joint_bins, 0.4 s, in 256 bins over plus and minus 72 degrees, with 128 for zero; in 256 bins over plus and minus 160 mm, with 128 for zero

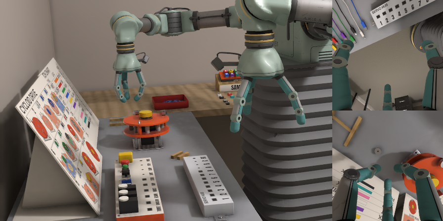R joints 85 33 -83 84 -133 115 97, 565 -196 133, 0 0 -100, -10 100 0, 32, tips 0 -24 147, 21 11 147, -20 13 146. L joints 115 83 -104 104 -128 123 -112, 378 508 209, 0 0 -100, 0 -100 0, 142, tips 0 82 147, 71 -41 147, -71 -41 147. Torso joints 332. Base. Camera 780 1525 494, -19 -95 -23, -98 21 -6

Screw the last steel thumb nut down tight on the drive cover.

125 131 116 123 137 108 52 59 128 128 128 128 128 128 128 128 128 128 128 128 128 128 128 128 255 128 128 128 128 128 128 128 128 128 128 128 128 128
